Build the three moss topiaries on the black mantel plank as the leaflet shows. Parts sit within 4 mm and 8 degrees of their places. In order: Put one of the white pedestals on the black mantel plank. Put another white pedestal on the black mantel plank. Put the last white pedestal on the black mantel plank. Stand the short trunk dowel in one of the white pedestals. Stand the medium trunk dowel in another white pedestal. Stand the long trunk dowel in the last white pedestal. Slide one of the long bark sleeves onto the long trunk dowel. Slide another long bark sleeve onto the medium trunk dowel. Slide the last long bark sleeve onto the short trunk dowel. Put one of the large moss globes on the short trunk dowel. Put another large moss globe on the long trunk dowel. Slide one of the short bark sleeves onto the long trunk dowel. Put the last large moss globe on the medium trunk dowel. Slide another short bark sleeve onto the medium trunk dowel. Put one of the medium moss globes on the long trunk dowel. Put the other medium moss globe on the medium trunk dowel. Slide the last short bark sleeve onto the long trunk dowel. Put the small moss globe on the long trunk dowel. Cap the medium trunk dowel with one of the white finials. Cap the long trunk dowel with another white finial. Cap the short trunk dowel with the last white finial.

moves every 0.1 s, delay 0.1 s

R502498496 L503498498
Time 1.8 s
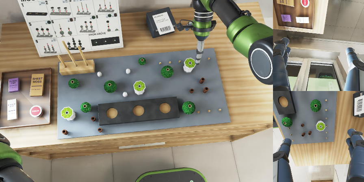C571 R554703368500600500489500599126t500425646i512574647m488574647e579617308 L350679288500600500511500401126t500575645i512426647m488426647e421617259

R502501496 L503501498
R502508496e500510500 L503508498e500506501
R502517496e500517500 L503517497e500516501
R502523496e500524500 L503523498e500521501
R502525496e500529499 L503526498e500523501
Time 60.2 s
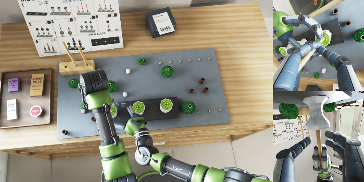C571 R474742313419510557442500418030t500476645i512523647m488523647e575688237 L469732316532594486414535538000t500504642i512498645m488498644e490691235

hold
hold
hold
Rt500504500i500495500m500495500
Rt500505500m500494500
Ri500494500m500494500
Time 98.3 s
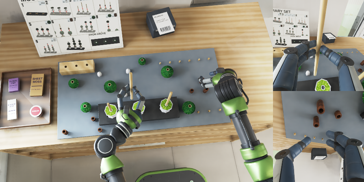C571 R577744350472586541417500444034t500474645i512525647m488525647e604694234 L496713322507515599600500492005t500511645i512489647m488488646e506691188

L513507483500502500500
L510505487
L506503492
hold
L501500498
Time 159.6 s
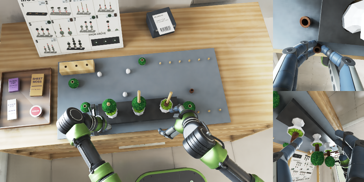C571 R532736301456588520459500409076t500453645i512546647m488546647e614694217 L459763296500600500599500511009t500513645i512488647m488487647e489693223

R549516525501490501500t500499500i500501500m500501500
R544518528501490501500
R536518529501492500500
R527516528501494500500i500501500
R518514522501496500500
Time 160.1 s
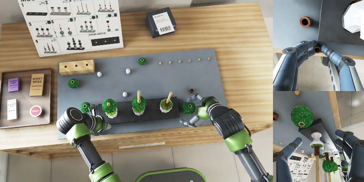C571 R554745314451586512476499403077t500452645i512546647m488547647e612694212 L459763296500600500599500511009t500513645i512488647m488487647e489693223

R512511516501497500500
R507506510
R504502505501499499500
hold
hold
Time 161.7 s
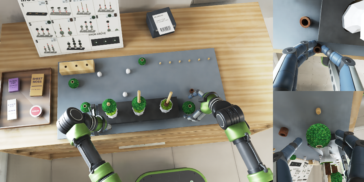C571 R558758320451587510480500402077t500452645i512547647m488547647e609694217 L459763296500600500599500511009t500514645i512488647m488487646e489693223

hold
hold
hold
Rt500505500i500495500m500495500
hold
Rt500505500
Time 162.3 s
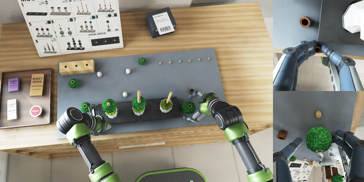C571 R558760320451587511479500402076t500453645i512546647m488546647e609694217 L459763296500600500599500511009t500514645i512488647m488487646e489693223

Rt500505500i500495500m500495500
Rt500505500i500495500m500495500
Rt500505500i500495500m500495500
Rt500505500i500495500m500495500
Rt500505500i500495500m500495500
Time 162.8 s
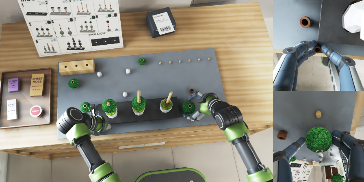C571 R558760320451587511479500402061t500461645i512539647m488539647e609694217 L459763296500600500599500511009t500514645i512488647m488487646e489693223

Rt500505500i500495500m500495500
Rt500505500i500495500m500495500
Rt500500501i500499500m500495500
Rt500502500i500499500m500498500
Rt500505499i500496499m500497499
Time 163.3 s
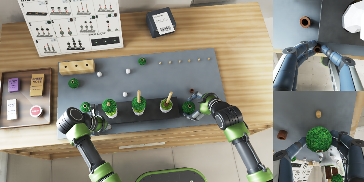C571 R558760320451587511479500402052t500465646i512534647m488534647e609694217 L459763296500600500599500511009t500514645i512488647m488487646e489693223

Rt500510498i500494499m500495499
Rt500509498
Ri500493499m500494499
Rm500493499
hold
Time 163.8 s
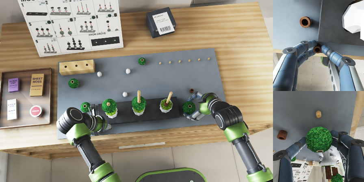C571 R558760320451587511479500402050t500467645i512534647m488533647e609694217 L459763296500600500599500511009t500514645i512488647m488487646e489693223

hold
R501495499 L501494500
R501490499 L501488500
R501485499 L502481500500499500500
R500481499 L505475500500497500500
R500475498 L514467502500492500500
R499470498 L524460503500486500500
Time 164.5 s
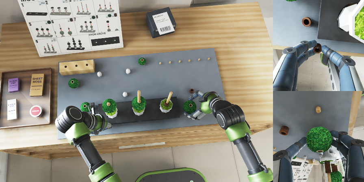C571 R558755320451587511479500402050t500467645i512534647m488533647e609694216 L459757296500600500599500512009t500514645i512488647m488487646e490693222

R499463498 L531456505500482500500
R498457499499501500500 L532454506500480500500
R496453500 L532454507500480500500
R495452501500501500500 L531455508500480499500
R494453500 L530454508500481499500
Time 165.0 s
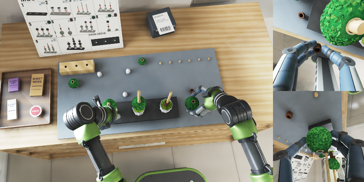C571 R557738320451587511478500402050t500467645i512534647m488533647e610694216 L472738299499600500592501538009t500514645i512488647m488487646e495694216

R494453500500501500500 L528453508500482499500
R494452500 L523451507500484500500
R494451501 L519449506500486500500
R489452500500501501500 L516447506500488500500
R483455499500502500500 L515447507500489499500
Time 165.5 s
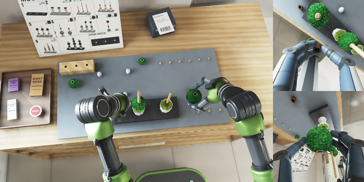C571 R554716320452587512477500403050t500467645i512534647m488533647e608694220 L484716303499600500579501562009t500514645i512488647m488487646e495694217

R474461498500502500500 L517450512500489499500
R467466498499502500500 L521454518500490500500
R463473500 L526458524500491500500
R462479501500502500500 L528464526500492500500
R468491500 L526478523500494499500
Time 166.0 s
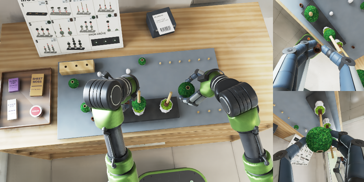C571 R540698320452587513474500403050t500467645i512534647m488533647e600694234 L493692311500600500566500575009t500514645i512488647m488488646e494691235

R477501499 L522492517501496500500
R487507498500500501500 L516502509501498500500
R493507497 L510505503
L505504500
hold
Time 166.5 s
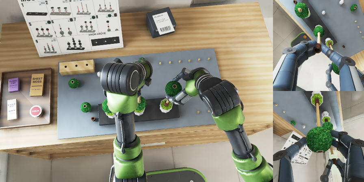C571 R532699320452587514473500404050t500467645i512534647m488533647e598693235 L501690317500600500563500578009t500514645i512488647m488488646e495690238

hold
hold
hold
hold
hold
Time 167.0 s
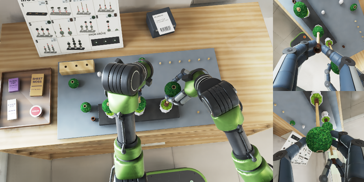C571 R532699320452586514473500404050t500467645i512534647m488533647e598693235 L501690317500600500563500578009t500514645i512488647m488488646e495690238

hold
L500499498
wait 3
R500500499
R499502499
R499504499
R500504499
R501503499
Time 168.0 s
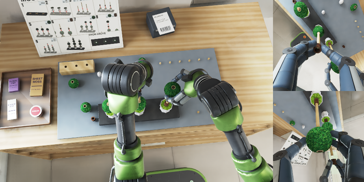C571 R531700320452586514473500404050t500467645i512534647m488533647e598693235 L501690317500600500563500578009t500514645i512488647m488488646e495690238

R501502499
R501503499
R500503499
R500504499
R500504499
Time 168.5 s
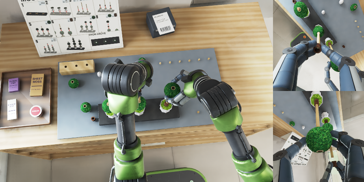C571 R531702320452586514473500404050t500467645i512534647m488533647e599693234 L501690317500600500563500578009t500514645i512488647m488488646e495690238

R501504499
R501505499
R501504499
hold
hold
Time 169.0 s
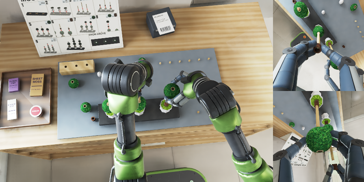C571 R531704320452586514473500404050t500467645i512534647m488533647e600694233 L501690317500600500563500578009t500514645i512488647m488488646e495690238

hold
R500504499
R500509499
R500516499
R500520498
R500521498 Li500507497m500505498
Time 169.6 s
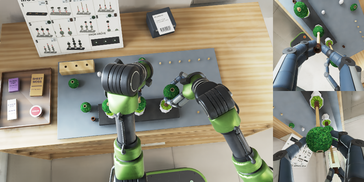C571 R531707320452586513473500404050t500467645i512534647m488533647e600694232 L501690317500600500563500578009t500514645i512488647m488488646e495690238

R501522498
R501522499
R501522499
R500521500
R500522499
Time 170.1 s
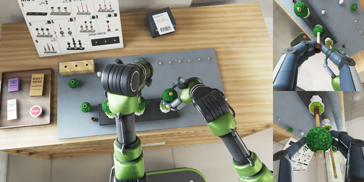C571 R531718320452586513473500404050t500467645i512534647m488533647e603694229 L501690317500600500563500578009t500514645i512488647m488487646e495690238

R500522500
R501522500
R501520500
R500518499
R500514499
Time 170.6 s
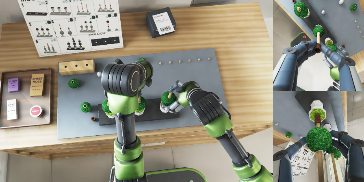C571 R531729321452586513473500404050t500467645i512534647m488533647e604694227 L501690317500600500563500578009t500514645i512488647m488487646e495690238

R500509499
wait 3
Rt500506499i500495499m500495499
Rt500502500i500498500m500498500
Rt500499500i500501500m500501500
Rt500498500i500502500m500502500
Rt500497500i500504500m500504500
